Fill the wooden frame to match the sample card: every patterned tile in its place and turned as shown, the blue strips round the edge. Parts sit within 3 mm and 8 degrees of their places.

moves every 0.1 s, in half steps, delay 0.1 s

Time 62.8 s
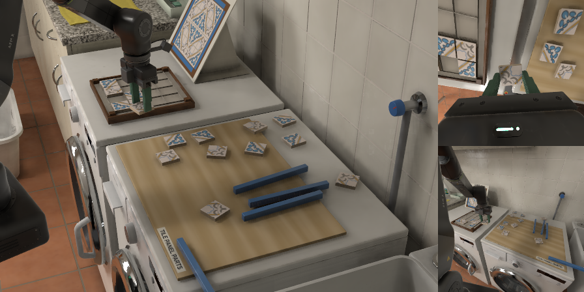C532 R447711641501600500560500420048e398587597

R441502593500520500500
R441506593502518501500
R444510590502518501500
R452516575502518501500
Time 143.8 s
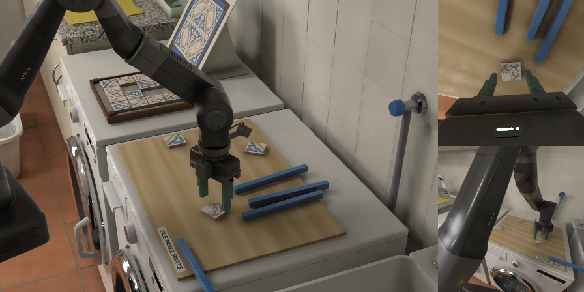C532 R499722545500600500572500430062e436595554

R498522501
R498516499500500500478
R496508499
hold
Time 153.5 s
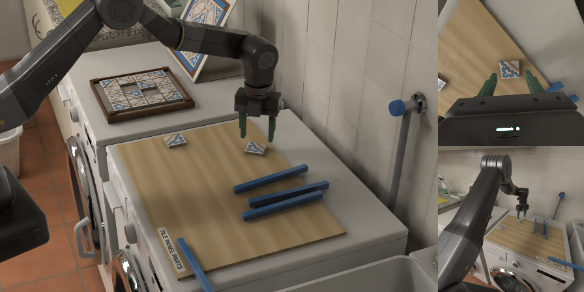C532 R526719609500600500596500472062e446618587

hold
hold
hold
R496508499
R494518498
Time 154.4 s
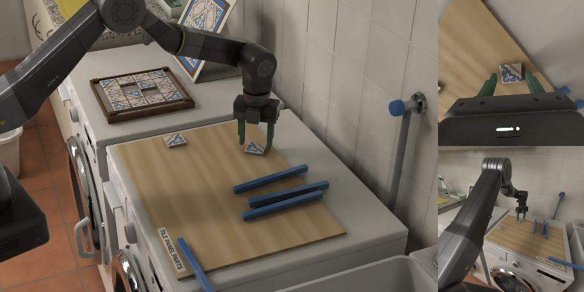C532 R525725610500600500596500472062e447620588

R498508499
hold
R498498499
hold
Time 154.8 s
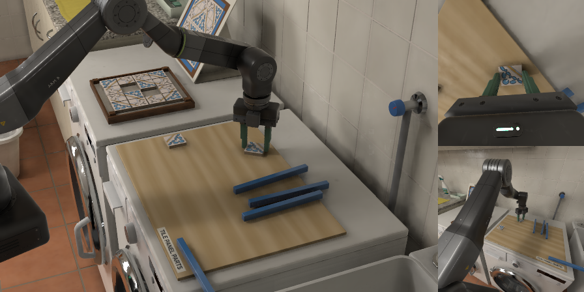C532 R525727610500600500596500472048e448621588

hold
R498484499500500500490
R495468503500502500500
R483450516500504500500
R465440533500508500500
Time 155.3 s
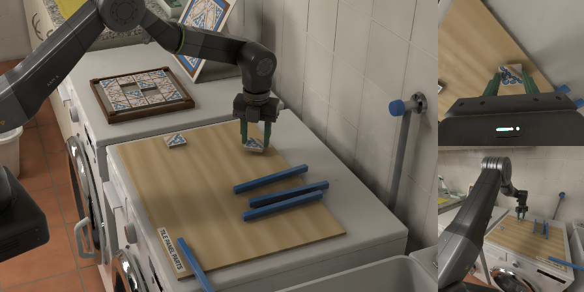C532 R525722610500600500596500470048e447620588

R447446553500514500500
R432462565500520500500
R426478572500524500500
R426486574500524500500
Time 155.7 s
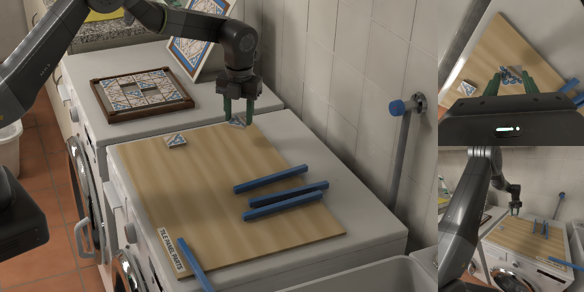C532 R512712622500600500591500459048e437610592

R425492576500524500500
R423494575502526501500
R423496575502526501500
R426498574500524500500
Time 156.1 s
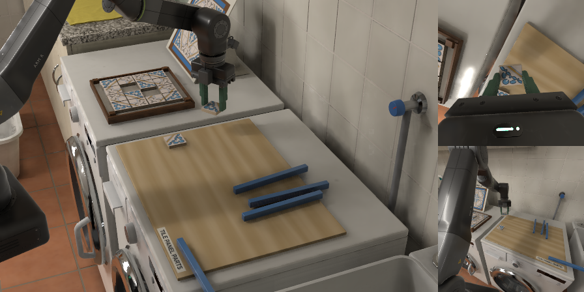C532 R496711639500600500581500442048e427605599

R426498574500524500500
R426498574502524501500
R426498574502524501500
R424500573499524502500
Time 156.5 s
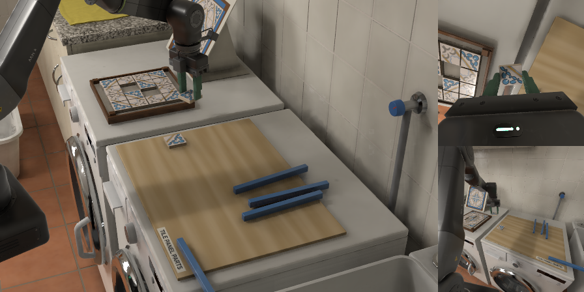C532 R479711656501600500569500428048e418604607

R423502575499524502500
R426502574502526501500
R428506572502526501500
R429510569500524500500
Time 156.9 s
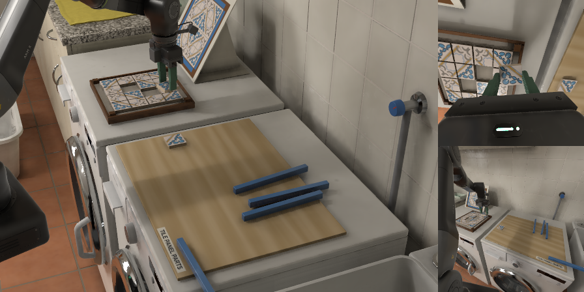C532 R463712673500600500553500415048e409605615

R440516559500522500500
R453520544502520501500
R472520525502516501500
R486516511502510501500
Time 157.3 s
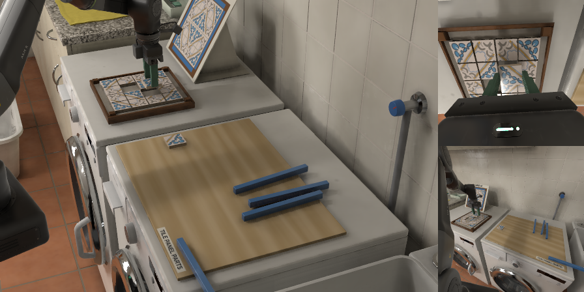C532 R451716685500600500539500408048e402609622

hold
R501500498
R501498498
hold
hold
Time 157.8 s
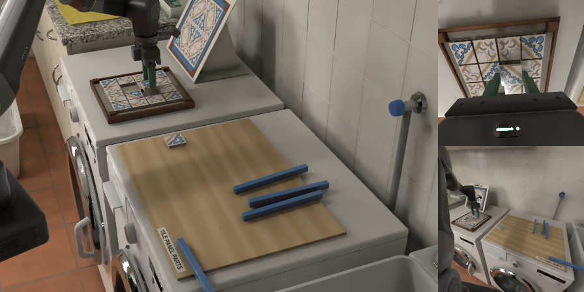C532 R450718686500600500536500407048e402610623

hold
R501496496
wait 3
R501506496
R501514496
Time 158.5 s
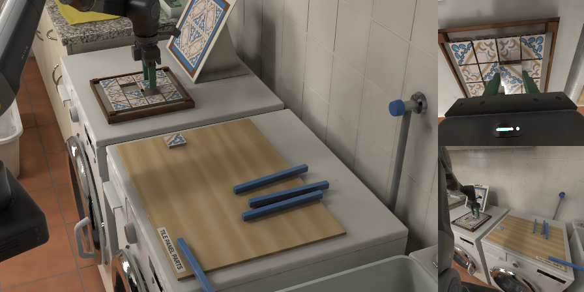C532 R450718686500600500536500407048e402610623

R499518498
R499518498
R499516496
R501510496
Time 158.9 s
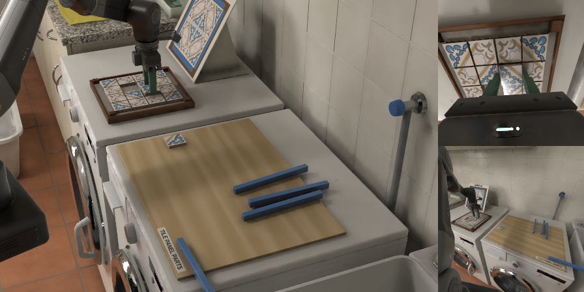C532 R450722686500600500536500407048e402612625

R501504498
hold
R499500498
R499498498
hold
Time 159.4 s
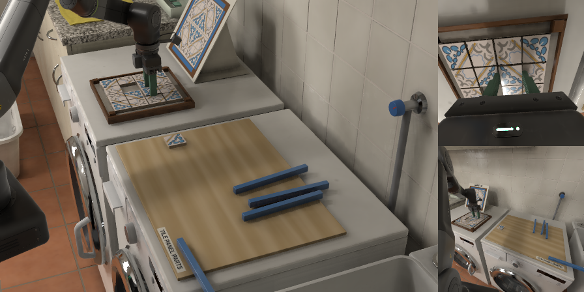C532 R450724686500600500536500407048e403613625

hold
R499498498500500500514
hold
hold
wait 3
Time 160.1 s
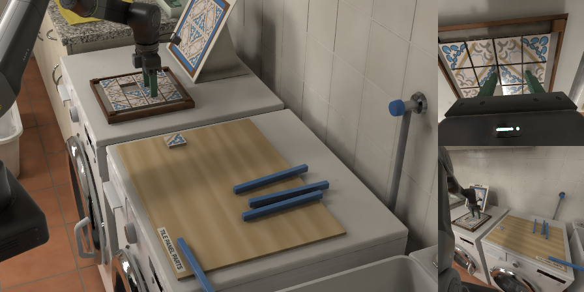C532 R450724686500600500536500407062e403613625

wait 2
R501484496
R502470492
R508458473
R515454450
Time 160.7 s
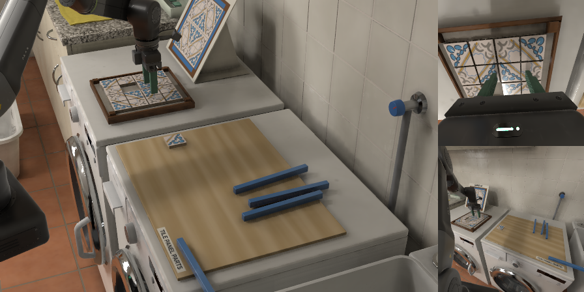C532 R450720685500600500536500407062e402611624

R522460425
R527472410
R531484405
R531490403
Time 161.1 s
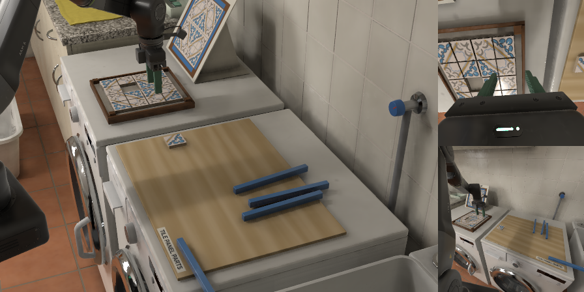C532 R456712668500600501536501407062e404601614

R532494401
R532496401
R531500403498498499500
R531504403
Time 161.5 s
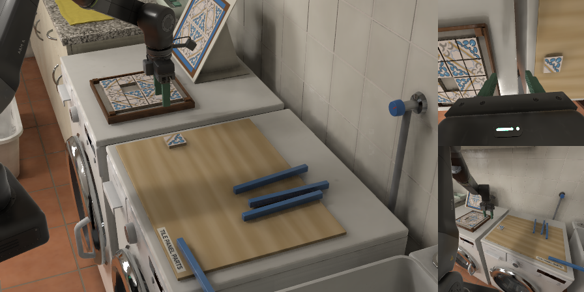C532 R463712647500600501536501407062e407594603

R529508404
R528512408
R523518423
R517522443
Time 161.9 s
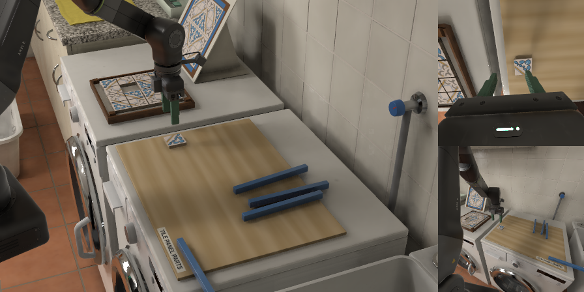C532 R470714626500600500537500407062e412591594

R510522466
R503518484
hold
R499502498
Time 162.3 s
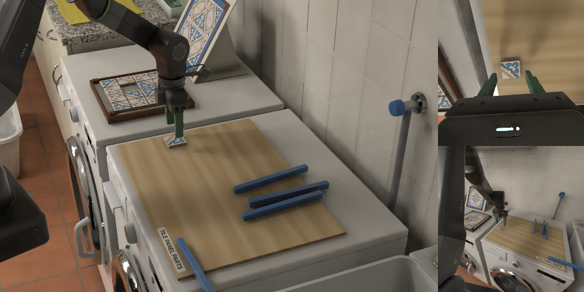C532 R472719620500600500537500407062e416592592

hold
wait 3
R498498501
hold
R498500499
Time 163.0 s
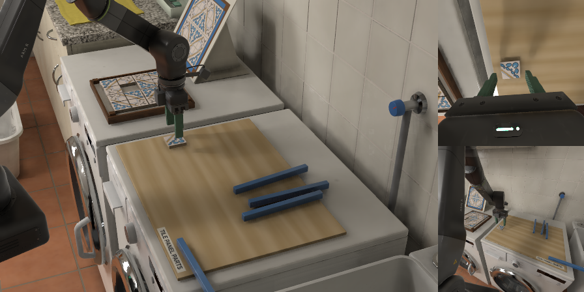C532 R472719620500600500537500407062e416592592

hold
hold
hold
R498508499
R498518499
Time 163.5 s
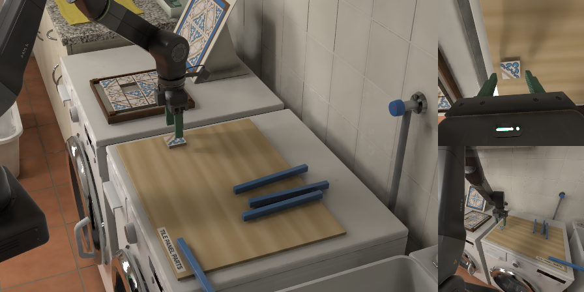C532 R472719620500600500537500407062e416592592

R498526499
R498526499
R499522498
R499516498500498500478
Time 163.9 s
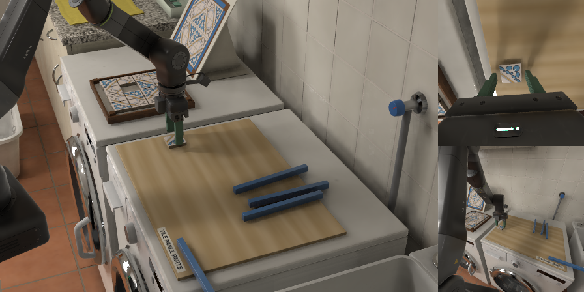C532 R472725620500600500537500407062e418595594

R499508498
R498502499
hold
hold
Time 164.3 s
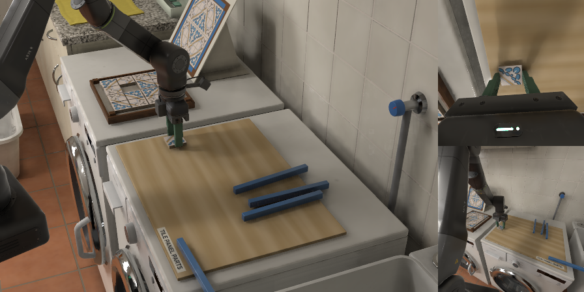C532 R472727620500600500538500407048e419596595

hold
R498486499500502500490
R498470501
R489450517
R478440539
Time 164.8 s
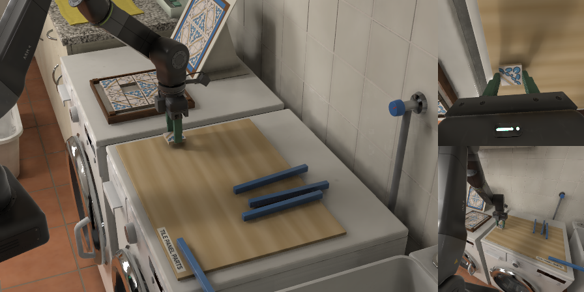C532 R472722621500600500537500407048e418595594

R467448563
R457462581
R452476590
R450486591
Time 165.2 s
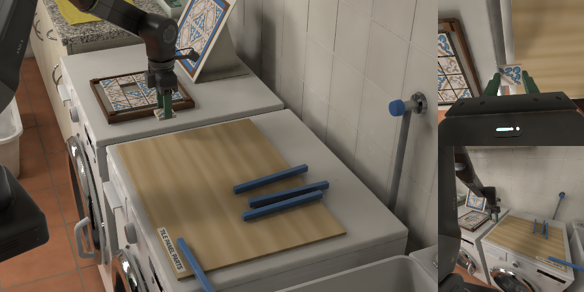C532 R464712636500600499537499407048e409591596

R450492591
R450496591
R450498589
R450498589
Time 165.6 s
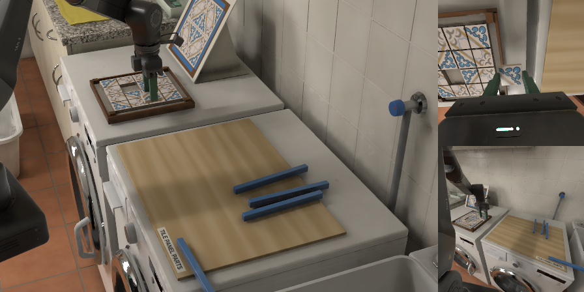C532 R452711657500600499537499407048e402593605

R450500589502502501500
R452502592
R452508590
R453512586
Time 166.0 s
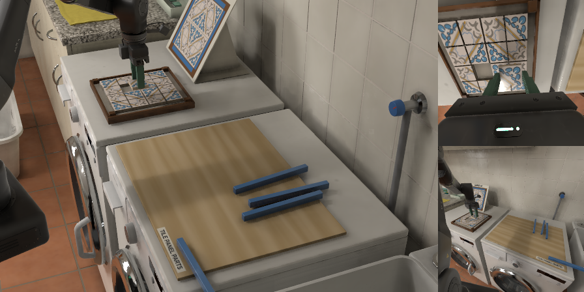C532 R442712678500600499536499407048e397599615

R460516571
R469518553
R483518530
R492516512
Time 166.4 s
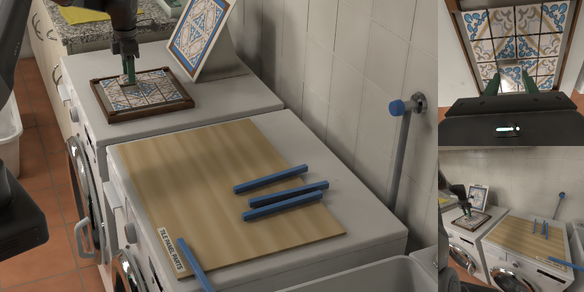C532 R434716692500600499536499407048e393607625

R497508503
hold
hold
R501498496
hold
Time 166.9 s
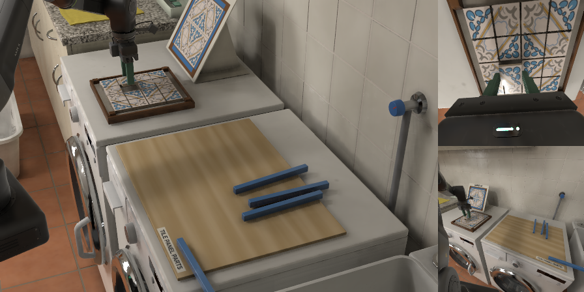C532 R433718694500600500536500407048e392609627

hold
hold
R501498496
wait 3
R499504498
R499512498
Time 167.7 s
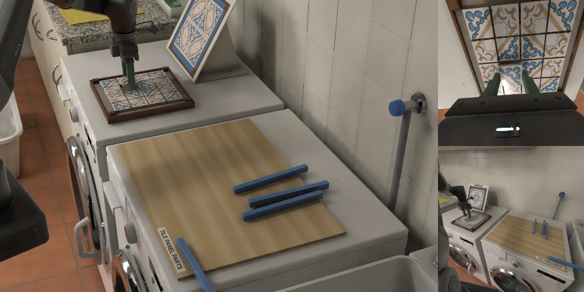C532 R433718693500600500536500407048e393609627

R501518498
R501518498
R501514498
R499510498
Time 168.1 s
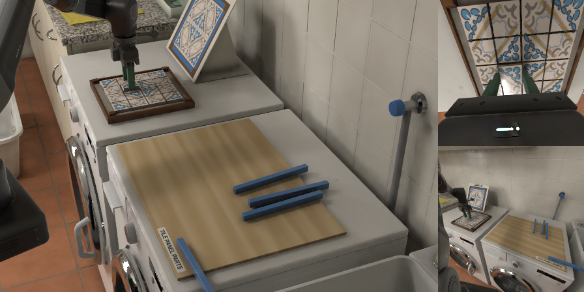C532 R433722693500600500536500407048e393611628

R499506496
hold
hold
R501498498501500498515
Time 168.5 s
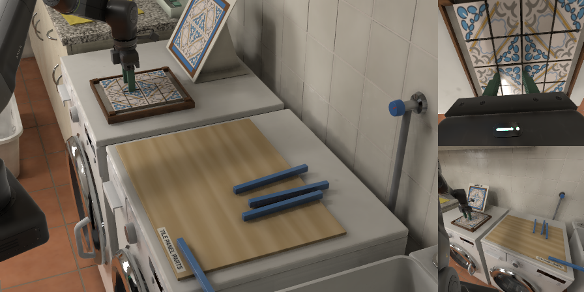C532 R433724693500600500536500407048e393612628

R501498498501500498514
R499498498
hold
hold
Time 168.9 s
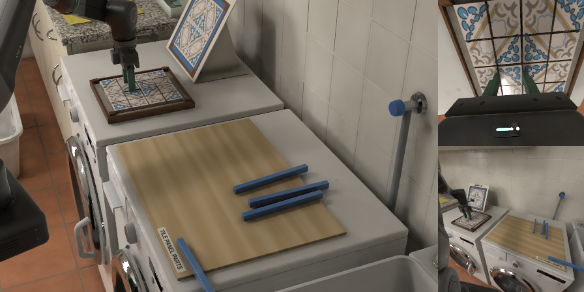C532 R433724693500600500536500407048e393612628

hold
hold
hold
R501484496500500500468
R500468492
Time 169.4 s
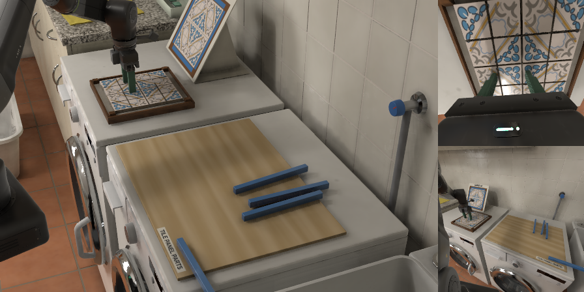C532 R433724693500600500536500407052e393612628

R507454469500498500500
R516448440500494500500
R523458417500490500500
R527472402500486500500
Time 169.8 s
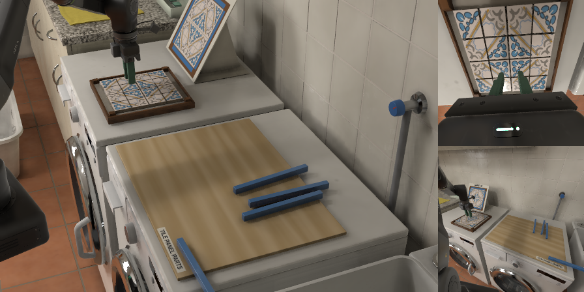C532 R436714684501600500539500408030e393604622

R529484396500482500500
R528490393499478502500
R528494393499476502500
R530496394500476500500
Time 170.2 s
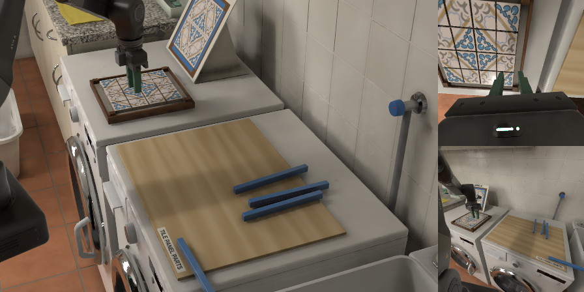C532 R442711662500600501552501415030e396594609

R530498394499474498500
R527498395498474499500
R527498395498476499500
R530500394500476500500
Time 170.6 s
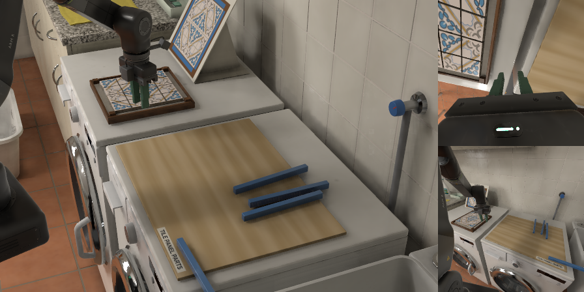C532 R449711639500600500568500427030e399587597

R530500394500474500500
R528498393498474499500
R527498395498474499500
R527498395498474499500
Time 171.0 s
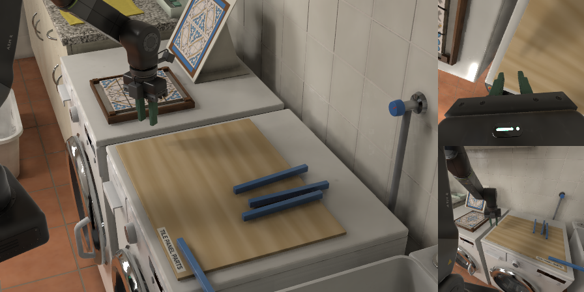C532 R456711615500600500581500442030e403583586

R529500396498476499500
R529498396501476498500
R528498393501474498500
R528498393498474499500
